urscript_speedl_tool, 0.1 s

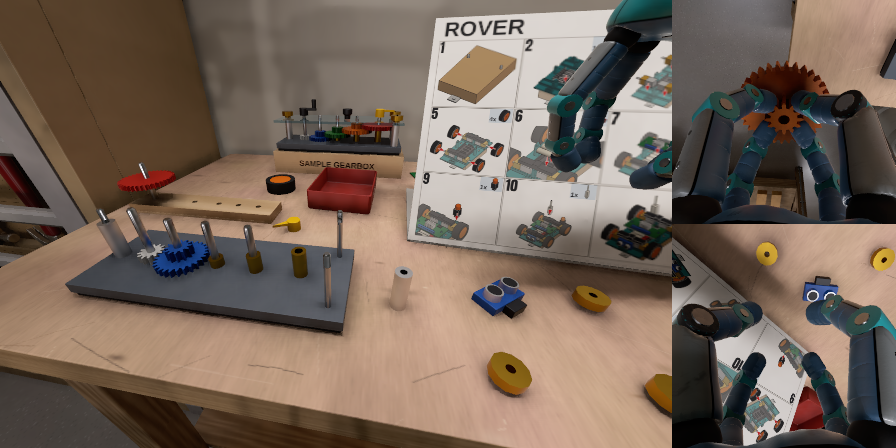R 217 52 185, 0 100 0, -97 0 23, 46, tips 0 -30 123, 30 0 123, 0 30 123, -30 0 124. L -417 41 214, 0 100 0, 74 0 67, 19, tips 0 16 123, 16 0 123, 0 -16 123, -16 0 123. Base. Head -5 31. Camera 195, 0 52 86, 100 0 0

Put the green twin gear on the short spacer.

speedl(in_tool([-0.019, -0.168, -0.002, -0.01, -0.01, 0.48]), a=5) # right
rq_move(162) # right
set_thumb([0.000, 0.000, 0.000]) # right
set_index([0.000, 0.000, 0.000]) # right
set_middle([0.000, 0.000, 0.000]) # right
set_ring([0.000, 0.000, 0.000]) # right
speedl(in_tool([0.000, 0.000, 0.000, 0.00, 0.00, 0.00]), a=5) # left
rq_move(246) # left
set_thumb([0.000, 0.000, 0.000]) # left
set_index([0.000, 0.000, 0.000]) # left
set_middle([0.000, 0.000, 0.000]) # left
set_ring([0.000, 0.000, 0.000]) # left
set_base([0.000, 0.000, 0.00])
set_head([0.00, 0.00])
